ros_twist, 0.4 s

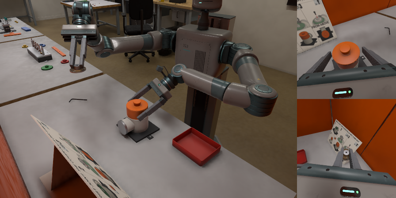R 834 -101 363, 62 56 -56, 67 -74 0, 22. L 643 0 110, 72 -42 -55, -50 -86 0, 128. Base. Camera 1239 557 665, -66 -54 -52, -63 78 0

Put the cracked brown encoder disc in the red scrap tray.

right_twist: {linear: {x: 0.000, y: 0.000, z: 0.000}, angular: {x: 0.00, y: 0.00, z: 0.00}}
right_gripper: {position: 0.000}
left_twist: {linear: {x: -0.019, y: 0.011, z: 0.037}, angular: {x: 0.00, y: 0.00, z: 0.00}}
left_gripper: {position: 0.128}
cmd_vel: {linear: {x: 0.000, y: 0.000}, angular: {z: 0.000}}
